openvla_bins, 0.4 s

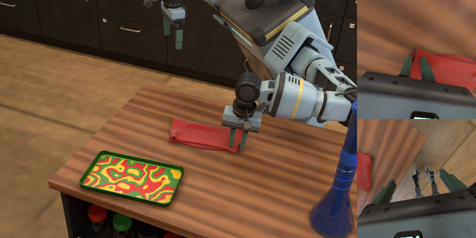R -20 -283 1600, -1 82 57, -35 -54 76, 110. L 181 79 1413, -9 81 58, -97 -21 15, 22. Camera 891, 1 -82 -57

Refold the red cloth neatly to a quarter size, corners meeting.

128 128 128 128 128 128 255 123 127 128 124 137 114 25
